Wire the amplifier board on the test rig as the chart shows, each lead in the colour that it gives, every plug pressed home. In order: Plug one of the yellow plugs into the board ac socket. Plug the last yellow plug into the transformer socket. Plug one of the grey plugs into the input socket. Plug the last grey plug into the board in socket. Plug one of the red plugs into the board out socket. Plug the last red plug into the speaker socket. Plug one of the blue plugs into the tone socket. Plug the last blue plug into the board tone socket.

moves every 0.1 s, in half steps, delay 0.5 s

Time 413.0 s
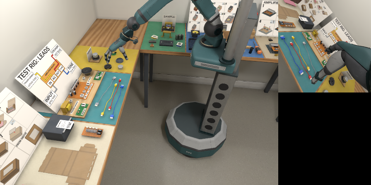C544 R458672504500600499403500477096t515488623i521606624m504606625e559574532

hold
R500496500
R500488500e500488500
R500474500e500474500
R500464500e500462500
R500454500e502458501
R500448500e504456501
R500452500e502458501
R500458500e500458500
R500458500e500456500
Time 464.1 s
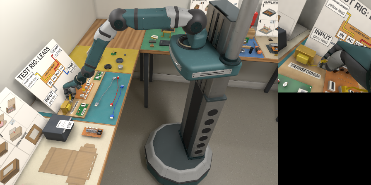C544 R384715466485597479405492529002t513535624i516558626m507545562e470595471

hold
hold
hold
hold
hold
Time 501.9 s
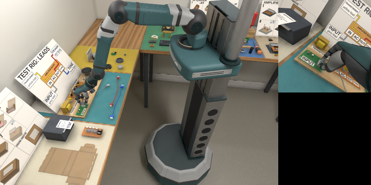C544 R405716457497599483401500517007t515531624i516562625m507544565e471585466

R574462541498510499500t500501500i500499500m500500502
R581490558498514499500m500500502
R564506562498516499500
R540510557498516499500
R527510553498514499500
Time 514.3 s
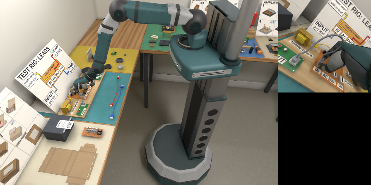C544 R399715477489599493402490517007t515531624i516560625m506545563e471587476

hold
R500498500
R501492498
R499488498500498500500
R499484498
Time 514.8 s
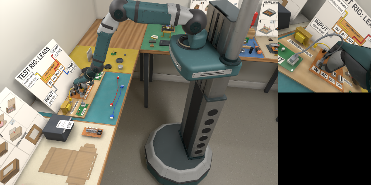C544 R399715478491599493402492518007t516531624i516560625m506545563e471587477

R501488498
hold
hold
hold
hold
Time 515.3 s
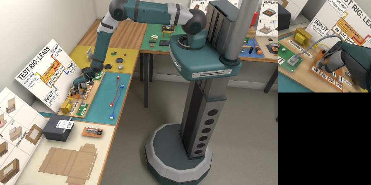C544 R399714477491599493402493518007t516531624i516560625m506545563e471585476

R502502501501500511500
R504504501502500523500
R506506502505500528500
R506504502503498526500
R504508501501500517500
R502510499
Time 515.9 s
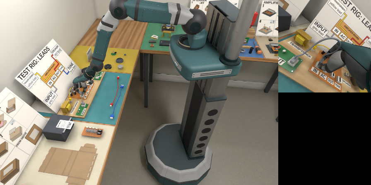C544 R399713477491599493402493517007t516531624i516560625m506545563e472584476

R505508497
R509504496501500498500
R502502499500500485500
R492502500497500472500
R492504500497500474500
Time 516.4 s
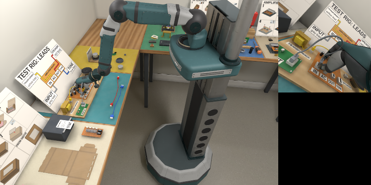C544 R399714477472596495405473516007t516531624i516560625m506545563e471588476

R496504501499500483500
R499504504499500489500
R498504506500500492500
R498504508500502494500
R500504508499502496500
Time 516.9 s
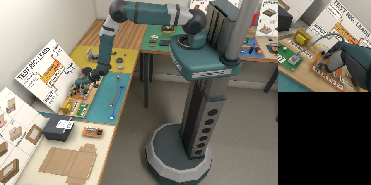C544 R399715477480598494403482517007t516531624i516561625m506545563e471587476

hold
R499506502
hold
hold
Rt500510498
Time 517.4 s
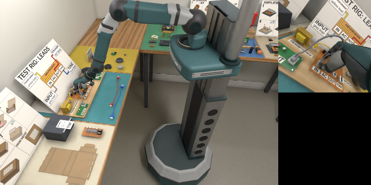C544 R399715478491599494402492517007t516531624i516560625m506545563e471586476

R498504499t499507499i501493498m500500502
Rt499501500i500500499m500499507
R500504500501500498500t499498500i499505500m500499506
R498498499500498492500t500498500i500506500m500499508
R497490497500498485500t500498500
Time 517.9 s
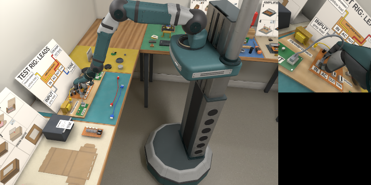C544 R399715478492599493402493518007t516531624i516560625m506545563e471587477

Rm500500504
R500496500t500506500i500497500
Rt500506500
R499502502i500496500
Rt500499500i500498500
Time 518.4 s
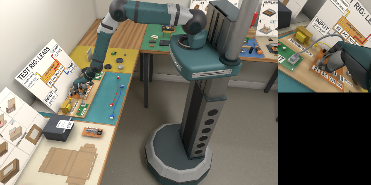C544 R399716478495600493402496517010t515529624i515565625m507543570e471586476

R499504502t501509498i501492498m500500499
R499508502t501518494i502484495m500500497
R499512502t502525491i503478492
R499518502m500500497
R499522502i504479492m500500497
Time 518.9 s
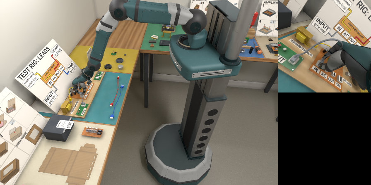C544 R399714477499600493401500517007t515532625i515564625m507543574e471585476

R501526502i504479492m500500497
R499526502m500500497
hold
Rm500500497
R500514500
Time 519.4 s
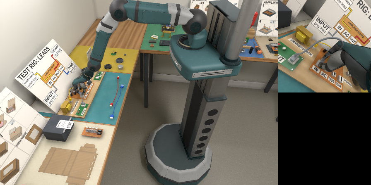C544 R399715478499600493401500517004t515533624i515562625m507543571e471587476

R500508500m500500497
R500506500
hold
Rm500501499
hold
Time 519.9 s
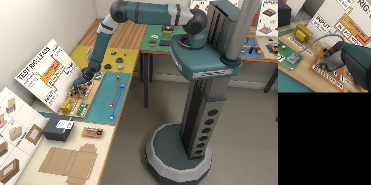C544 R398717478498600493401499517005t515532625i517560624m507544566e471588477

hold
Rt501518494i501487495m500500502
R501504498t500504498i499499499m500499507
R501494498t500494500i499507501m499499509
R500480500t500492500i499508501m499500505
R501450502t500492500i499508501m500500502
R503424505500502500500t500496500i499503500m500500502
R505404505t500499500m500500502
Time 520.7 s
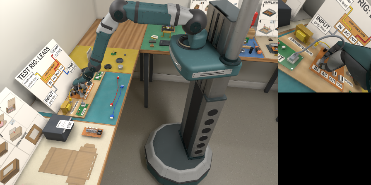C544 R399717478499600493401500517006t515532625i517561625m507544563e471588477

R507394504t500501500i500499500m500500502
R518390503499502498500m500500502
R534398497
R562426486496504499500t501506499i501494499
R588460475494506500500t500503500i500497500
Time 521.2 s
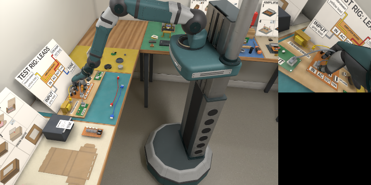C544 R399707478498600493402500517018t515524624i515570626m506543571e473579477

R600502470491508502500t501506499i501493499m500500499
R598536469489510503500t500498500i500501500m500500501
R591562472487512503500t500506499i501493499m500500499
R584576476487512503500t499498501i499502501m500500501
R579582479487512503500
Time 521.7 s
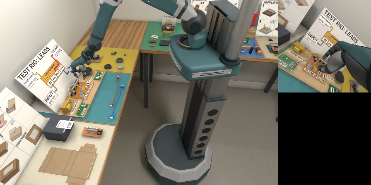C544 R407681478498600492402500519015t515525624i515568625m506543574e483554476

R574582479487512503500
R566574481491508502500
R554564484496504501500
R541546489498500499500
R525526492
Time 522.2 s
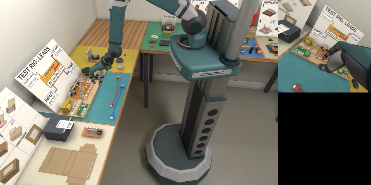C544 R431691470494598482404499529007t516531624i516562625m506543573e483554474

hold
R502502499
hold
hold
R498514493500498500500
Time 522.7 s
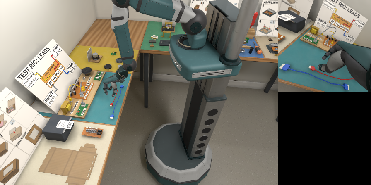C544 R447708466491597476406500534012t515527625i515566626m506543574e475570472

R496530486
R494544484500496500500
R494548484500496500500
R497544489
R499532496
R498520499
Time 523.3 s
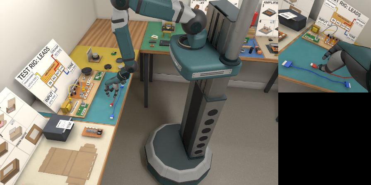C544 R448711465492597476406500534012t515527625i515566626m506543574e474573471

R498512499
hold
hold
Rt500506500i500493500
hold
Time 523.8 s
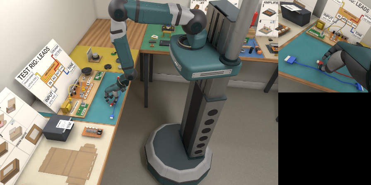C544 R447722461492597475405501531012t515527625i515566626m506543574e471584469

Rt500506500i501492500
Rt500506500i501492500
Rt500502499i500496499
Rt500502499i500496498m500500499
R500502500498502501500i501496498m500500498
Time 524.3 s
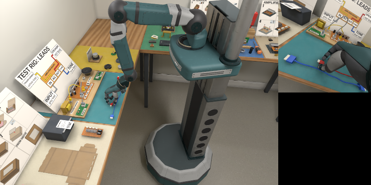C544 R447723461492597475405501531008t515530625i515563626m506543574e471585469

R502502501491510504500i501499498
R502502501484520506500t501504499m500500498
R502502501479524509500
R502502501478524511500
R502502501478524512500
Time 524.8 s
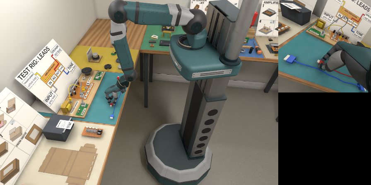C544 R447723461492596475405500531004t515531625i516556627m506543574e471585469

R502502501477524514500
R502504501477522514500
R502506501479520517500
R502506501478518519500
R502506501478518519500
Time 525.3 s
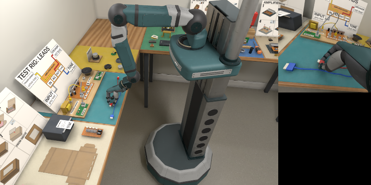C544 R447723461480590463413500548004t515532625i516558626m506543572e471589469

R501506498478516521500
R501506498478516521500
R501508498477514523500
R500508500479512523500
R500508500479510523500
